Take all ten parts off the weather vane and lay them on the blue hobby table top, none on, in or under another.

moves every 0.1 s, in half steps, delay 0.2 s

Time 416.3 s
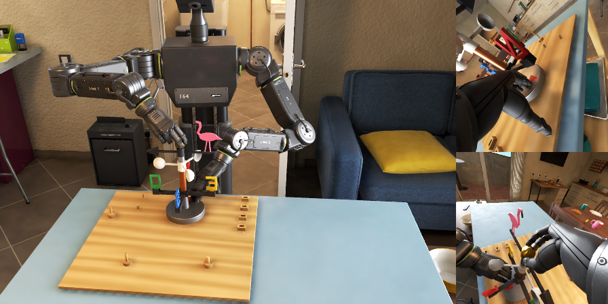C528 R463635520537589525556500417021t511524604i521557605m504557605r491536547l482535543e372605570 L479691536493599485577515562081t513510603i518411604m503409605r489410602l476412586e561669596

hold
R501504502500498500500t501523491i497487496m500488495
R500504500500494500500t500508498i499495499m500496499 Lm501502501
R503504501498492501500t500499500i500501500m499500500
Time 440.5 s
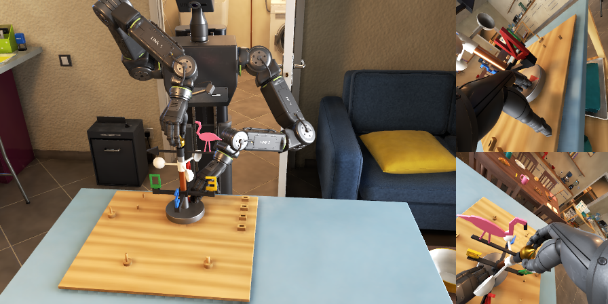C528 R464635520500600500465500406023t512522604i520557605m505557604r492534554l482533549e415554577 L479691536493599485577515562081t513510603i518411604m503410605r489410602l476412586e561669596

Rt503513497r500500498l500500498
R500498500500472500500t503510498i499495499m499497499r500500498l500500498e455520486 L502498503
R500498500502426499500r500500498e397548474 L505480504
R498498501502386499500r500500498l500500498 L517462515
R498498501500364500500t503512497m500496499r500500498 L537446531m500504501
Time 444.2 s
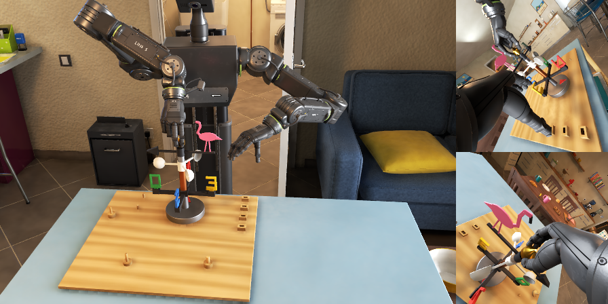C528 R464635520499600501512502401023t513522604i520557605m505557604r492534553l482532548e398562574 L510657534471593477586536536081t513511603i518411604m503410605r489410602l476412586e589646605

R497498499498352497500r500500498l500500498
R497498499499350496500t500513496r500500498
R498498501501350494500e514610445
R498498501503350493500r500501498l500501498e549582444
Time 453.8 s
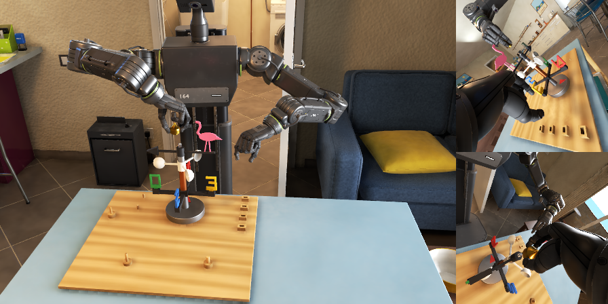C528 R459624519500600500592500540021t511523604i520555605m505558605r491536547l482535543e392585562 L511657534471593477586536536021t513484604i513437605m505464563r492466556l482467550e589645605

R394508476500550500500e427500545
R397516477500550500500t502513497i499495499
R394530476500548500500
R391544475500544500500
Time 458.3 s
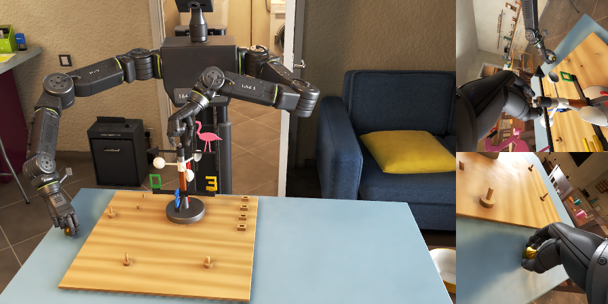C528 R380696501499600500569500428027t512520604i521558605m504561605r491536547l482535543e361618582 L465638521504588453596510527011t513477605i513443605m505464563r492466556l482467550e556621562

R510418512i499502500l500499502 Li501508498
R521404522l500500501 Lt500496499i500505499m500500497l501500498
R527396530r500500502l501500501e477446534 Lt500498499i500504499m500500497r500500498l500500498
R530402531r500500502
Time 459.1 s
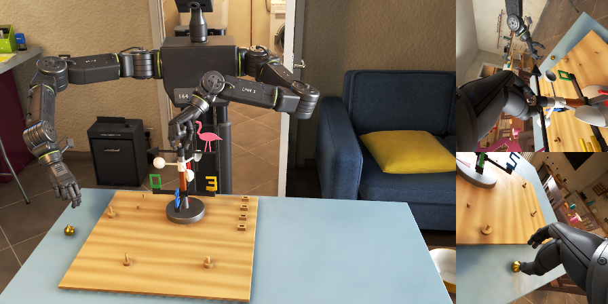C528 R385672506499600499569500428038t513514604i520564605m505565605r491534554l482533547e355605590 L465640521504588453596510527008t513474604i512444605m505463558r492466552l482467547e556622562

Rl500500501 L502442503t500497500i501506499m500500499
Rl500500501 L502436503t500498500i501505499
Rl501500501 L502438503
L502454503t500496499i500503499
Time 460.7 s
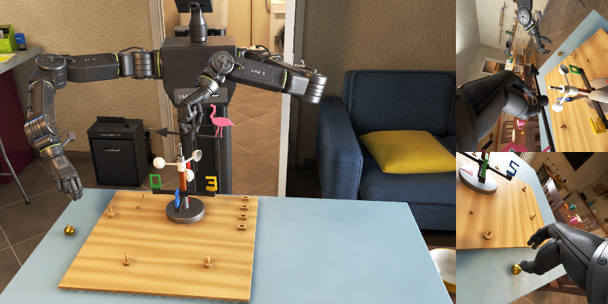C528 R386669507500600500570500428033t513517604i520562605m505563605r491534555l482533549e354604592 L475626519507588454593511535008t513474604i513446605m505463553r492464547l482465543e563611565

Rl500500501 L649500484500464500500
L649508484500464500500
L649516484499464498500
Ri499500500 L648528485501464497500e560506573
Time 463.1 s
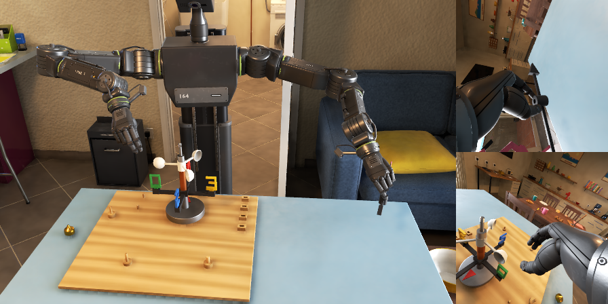C528 R436638521534593489507485401033t513517604i519562605m505562605r491534556l482533550e356594591 L609672500545589489503510599008t513474604i513446605m505463553r492464547l482465543e595624602

R602504503500532478500 L508582497499478498500
R573504503499524484500 L498560501499486498500
R543502503 L494542502
L495528503
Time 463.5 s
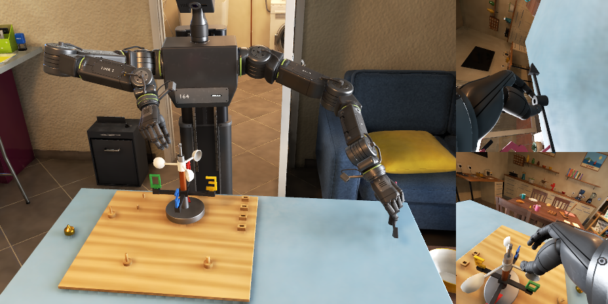C528 R456637521542589481484487402033t513517604i519562605m505562605r491534556l482533550e369590576 L616688499546589497487510599008t513474604i513446605m505463553r492464547l482465543e591631596

L496514501
L496506501
R498500501499500498500
hold
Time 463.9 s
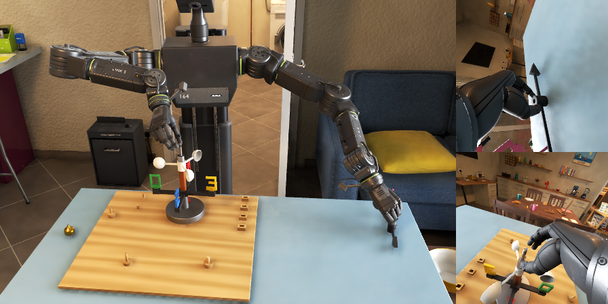C528 R462637521544587478478487403033t513517604i519562605m505562605r491534556l482533550e374591571 L616694499547588498484511598007t512474604i513445605m505463553r492464547l482465543e589634594

hold
hold
hold
Lt503493498
R496500501
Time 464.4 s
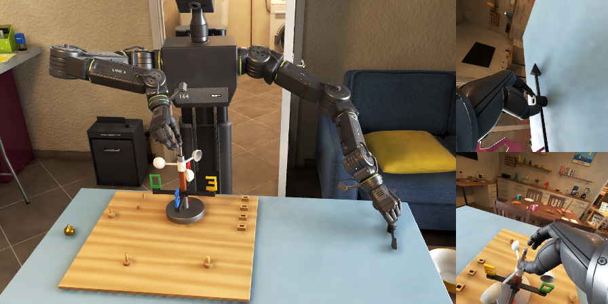C528 R462637521545587478478487403033t513517604i519562605m505562605r491534556l482533550e374591571 L616694498547588498484511598007t511473604i513445605m505463553r492464547l482465543e589634594

R494502502
hold
R496500501
hold
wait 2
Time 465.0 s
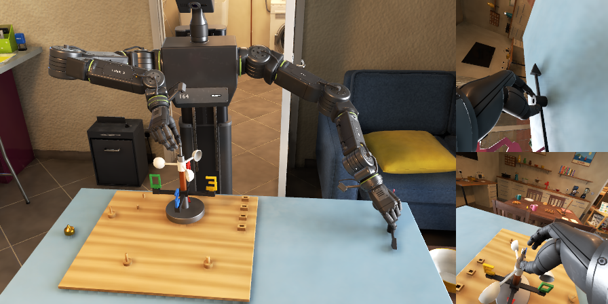C528 R461638521545587478478487403033t513517604i519562605m505562605r491534556l482533550e374591572 L616694498547588498484511598007t512473604i513445605m505463553r492464547l482465543e589634594

R504514502e506500494 Lt502495499i501506499
R507530500 Lt500499500i500501500
R510538501 Lt500501500i500499500
R510538501t500502500i500498500m500497500 L498500501t500502500i500499500
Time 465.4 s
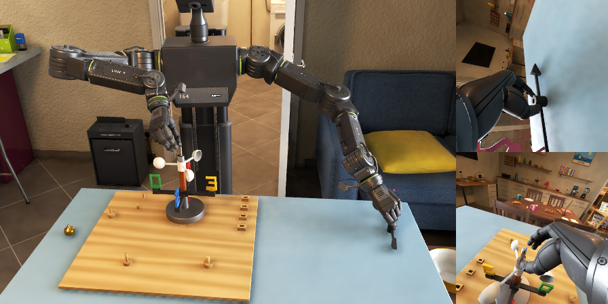C528 R461639521545587478478487403033t513517604i519562605m505562605r491534556l482533550e374591571 L616694498547588498484511598007t512473604i512445605m505463553r492464547l482465543e589634594

R508536502t500508500i500493500m500492500 Lt500502500i500498500
R508532502t500511500i500489500m500488500 L497492502t500503500i500498500
R504524502t500504500i500496500m500497500 L491472501t501509500i500494500m500501502r500500501l500500501
R501512502t500505499i500498499m500498499r500500499l500500499 L483448499t501509501m500500505r500500503l500500503
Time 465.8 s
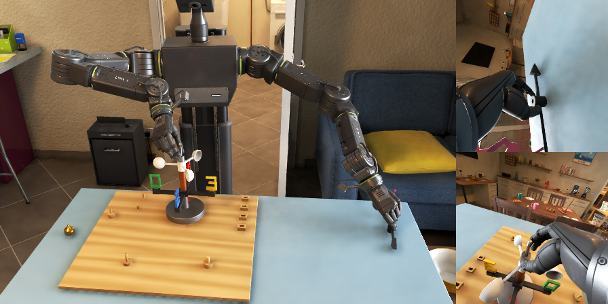C528 R463645520545587478478487403025t513521604i520558605m505557605r491534556l482533550e376594569 L616694498547588498484511598010t511475604i512442605m505463553r492464547l482465543e588634594

Rt501508498i500498499m500497498r500500497l501500498 L468426492m500501506r500501504l500501503
Ri500497499 L454412484m500501506r500502506l501502505e506468491
Rt500504499i500498500m500498500l501500498 L435402473m500500505l500501503
Rr500500498l500500498 L422398465r499500503
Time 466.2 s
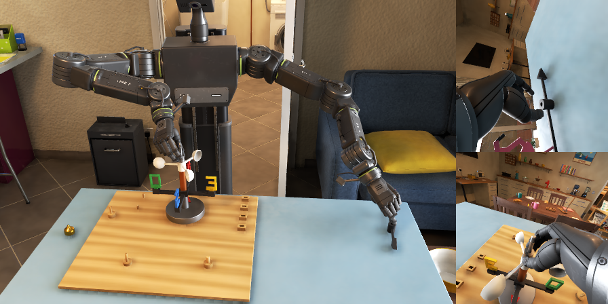C528 R464647520545587478478487403015t513526604i520554605m506553605r491534554l482533549e376596568 L613687498547588498484511598021t512484605i512437605m505463558r492464550l481466546e590632595

Rr500500498l500500498 L422406465r500500502l500500501
R498496501t500505499i500498500m499497499r500500498l500500498 L432422468
R498484501r500500498 L455448479
R498468501t500506499r500501498l500501498e499478506 Lr500501501l501500501
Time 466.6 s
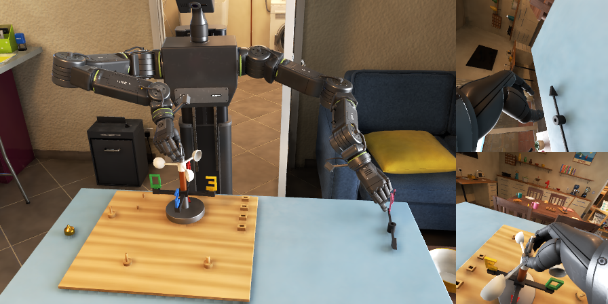C528 R463647520545587478478487403015t513526604i520554605m506553605r492534552l482533546e376596568 L601672492547588498484511598022t512485605i512437605m505463562r492465554l482467548e589627591

R498444501i499498499m500497499e499464510
R499426503t500508498i499497499r500501498 L497494502
R499418503t500509498l500501499
R497420502m500497499r500501498
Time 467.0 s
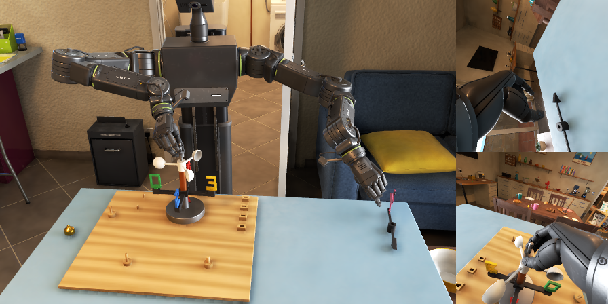C528 R464642520545587478478487403015t513525604i520553605m505552605r492535550l482534544e376593569 L597667490547588498484511598022t512485605i512437605m505463562r492466556l482467549e588626589

R497442502m500496499l500501499
hold
Rr500501499
hold
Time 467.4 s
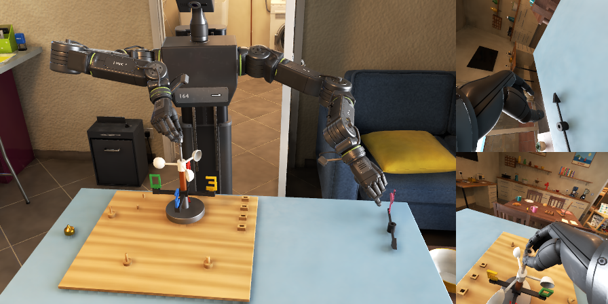C528 R463631520545587478478487403014t513526604i519553605m505553605r492535548l482535543e376587571 L597667490547588498484511598022t512485605i512437605m505463562r492466556l482467550e588626589

R499498503500500500500
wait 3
L494496502
hold
hold
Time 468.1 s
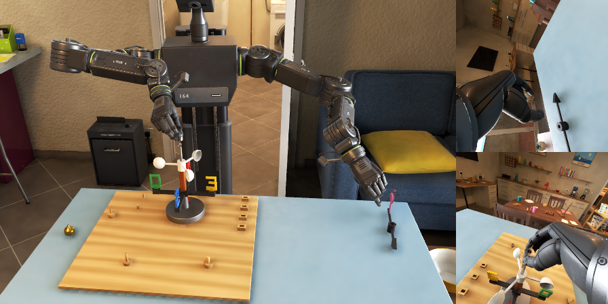C528 R464630520545587478478487403014t513526604i519553605m505553605r492536547l482535543e376586571 L597667490547588498484511598022t512485605i512437605m505463562r492466556l482467550e588626589

hold
hold
R467496500500502500500 L470488510500502507500t500499500i500501500
R432494499500506500500e451506539 L437478517500504514500
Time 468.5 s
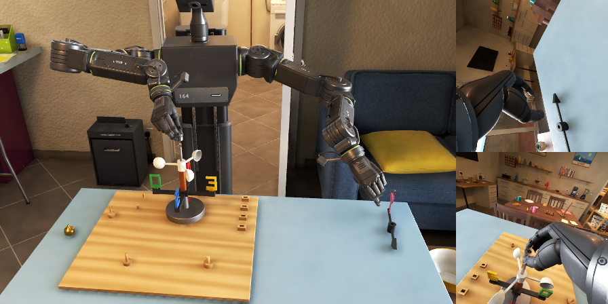C528 R464630520545587478478487403014t513526604i519553605m505553605r492536547l482535543e376586571 L597667490547588498484511598022t512485605i512437605m505463562r492466556l482467550e588626588

R392494496500508500500e424514563 L402466526500506522500
R368496495500512500500 L379458531500508526500
R355508494500512500500 L367454534501510531500
R353522493500514500500 L361454536502510532500
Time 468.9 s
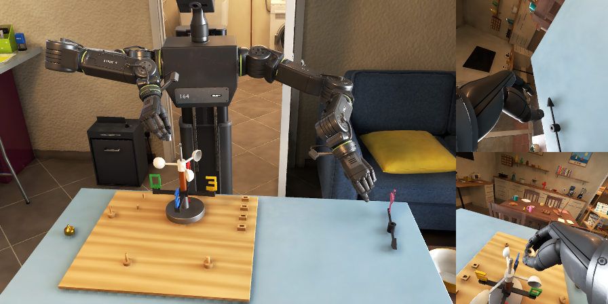C528 R453629520544587477475487404014t513526604i519553605m505553605r492536547l482535543e370587577 L587664493540592497485510598021t512484605i512438605m505463562r492466556l482467550e588625590

R357542493500512500500 L361456536502510532500e497488492
R362558494500514500500 L360454534500510533500e496474486
R370574494501514502500 L361454536500510533500e496458483
R378586496501514502500 L359454537500510533500e493450478
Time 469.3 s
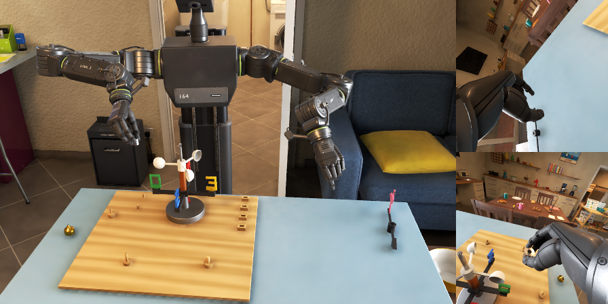C528 R430633519543586474469487406014t513526604i519553605m505553605r492536547l482535543e355595592 L565657498524597495489507599021t512484605i512438605m505463562r492466556l482467550e589624590

R382596495501514502500 L359456537501510535500e493444478
R386600498500512500500e475544561 L361456536503510534500e487452473
R388600496500512500500 L361456536503512534500e479460468
R389600498498512501500 L361454536502512532500e474466467
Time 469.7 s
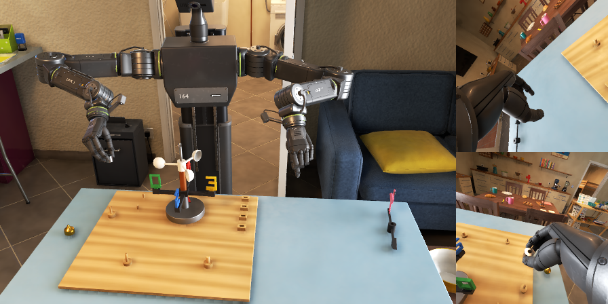C528 R410647518541587471462487409014t513526604i519553605m505553605r492536547l482535543e348605605 L542650504506600494493506600021t512484605i512438605m505463562r492466556l482467550e588617587

R391604497498514501500 L361456536500510533500
R398608497498514501500 L361456536500510533500e469480460
R413614499501514502500 L360460534501510535500e463474457
R431616500501514502500 L359464532501512535500e459480455
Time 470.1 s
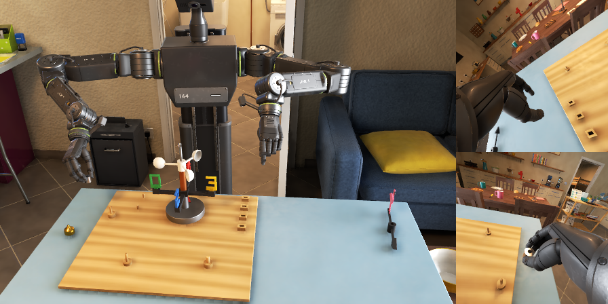C528 R392664517539586468455487411014t513526604i519553605m505553605r492536547l482535543e346610613 L519643510488599496498504600021t512484605i512438605m505463562r492466556l482467550e585611582

R453618502501514502500 L358474531500510533500e454494451
R475614502500512500500 L357488529500510533500e446510447
R489594502500510500500e511514462 L356502524500510533500e439522447
R499572503e511524466 L358516521500510533500e435532452
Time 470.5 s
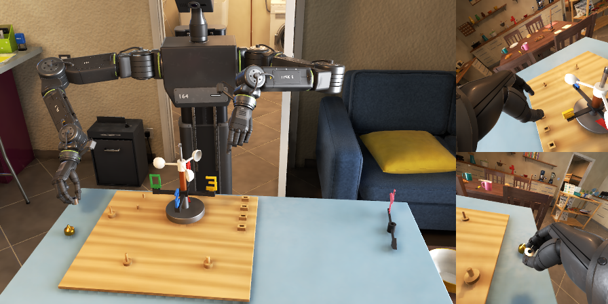C528 R381683517536587466449487415014t513526604i519553605m505553605r492536547l482535543e346613612 L496638515470595497503504600021t512484605i512438605m505463562r492466556l482467550e578608576

R501550502 L375522517500510529500e441544457
R502536503 L399522513499508524500e444548465
R502522503 L437516510499506517500
L468508506
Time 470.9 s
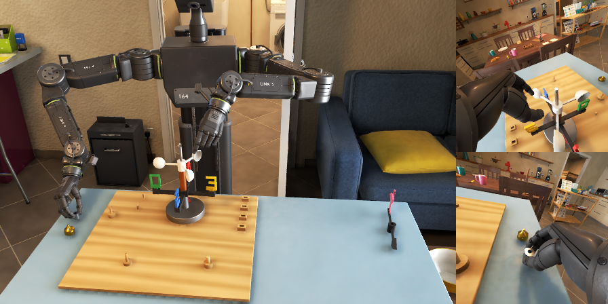C528 R380695517535587464446487417014t513526604i519553605m505553605r492536547l482535543e347616606 L474640519455589500508504600021t512484605i512438605m505463562r492466556l482467550e568612568

hold
hold
hold
hold
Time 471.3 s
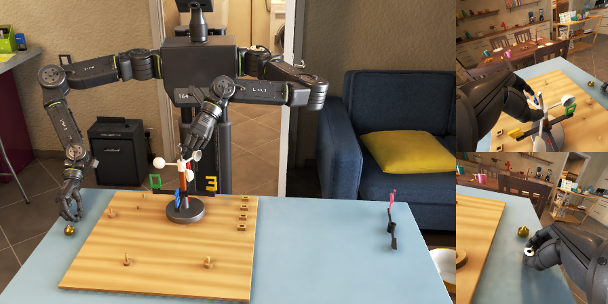C528 R380697517535587464446487417014t513527604i519553605m505553605r492536547l482535543e348617605 L468641520450587501509504599021t512484605i512438605m505463562r492466556l482467550e564617565

hold
L504500502
L506500501
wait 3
Rt500505498 L497516502
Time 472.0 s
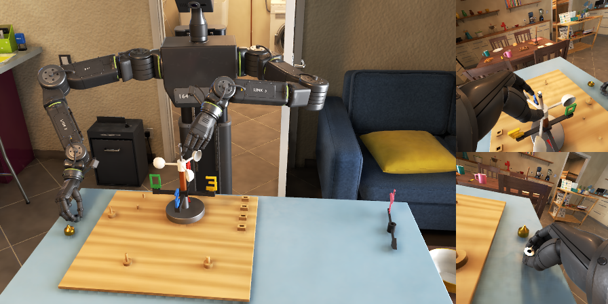C528 R380697517535587464446487417014t513527604i519553605m505553605r492536547l482535543e348617605 L468641520450587501510504599021t512484605i512438605m505463562r492466556l482467550e564617565

Rt500502500i500499500m500499500 L493530504
R501498502t500499500i500501500m500501500 L491540504
Rt500499500i500502500m500502500 L491538504t500497500i500503500
Rt500498500i500502500m500502500 L491536504t500491500i500508500
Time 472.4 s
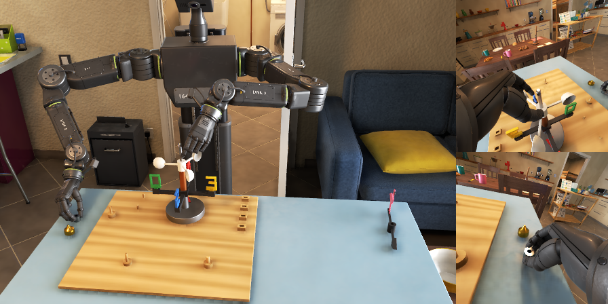C528 R380697517535587464446487417015t513526604i520553605m505553605r492536547l482535543e348617605 L467644520450587501509504599021t512484605i512438605m505463562r492466556l482467550e564618565

R501492502t500498500i500503500m500503500 L491532504t500495500i500506500
R496476505t500494500i500506500m500506500r500499501l500500501 L495524503t501493499i501506499m500500499r500500499
R493454507t500492500i500507500m500508500r500500503l500500502 Lt500498500i500502500m500500501r500500499
R494434509m500506500r500498505l500498504 Lt500500499i500501500
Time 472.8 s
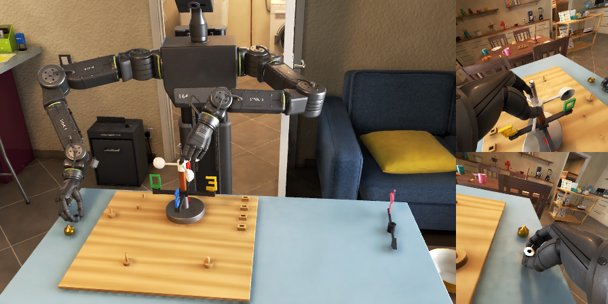C528 R380696517535587464446487417020t513524604i520556605m505556606r492536547l482535543e348617605 L465650520450587501510504599012t512478605i513443605m506463562r492466556l482467550e562622565

R502418506r500499503l500499502 Lt500496499i500505499m499500500
R517404501r500497504l501498504 Lt501492498i501509498m500500497r500500498l500500498
R531396496r500499503l501499503
R537402495l501499503 Lm500500497r500500497
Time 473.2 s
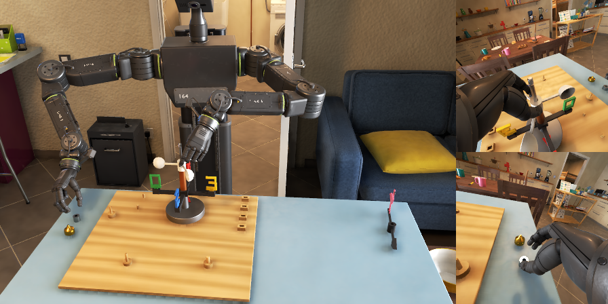C528 R379686518534587464446487417034t513517604i520562605m505563606r492534551l481534546e346615610 L465651520450587501510504599011t512477604i512444605m505463562r492466555l482467550e562623565

R534418494 L501496502m500500497l500500498
R525446498r500500501l500500501 L499484503r500500498
L501468502m500500497r500500498l500500498
L502446503e498466494
